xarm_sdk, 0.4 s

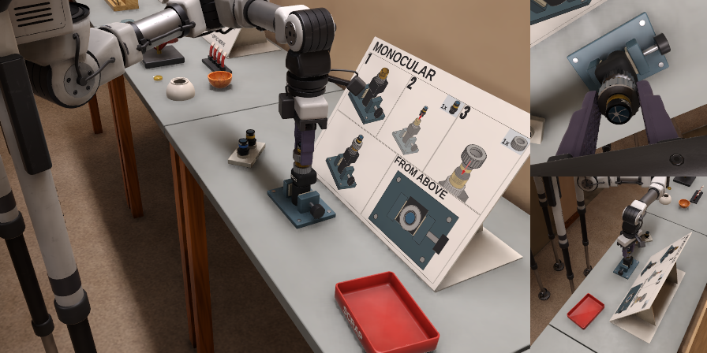R 531 -318 120, 0 0 -100, -51 -86 0, 35. Base. Camera -81 -909 613, 56 63 -54, 75 -66 1
arm.set_servo_cartesian([530.7, -318.4, 119.7, 179.9, 0.1, -30.6])
arm.set_gripper_position(268)
base.move(0.0, 0.0, 0.0)

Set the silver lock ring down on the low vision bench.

arm.set_servo_cartesian([530.6, -318.4, 122.3, 179.9, 0.1, 16.2])
arm.set_gripper_position(8)
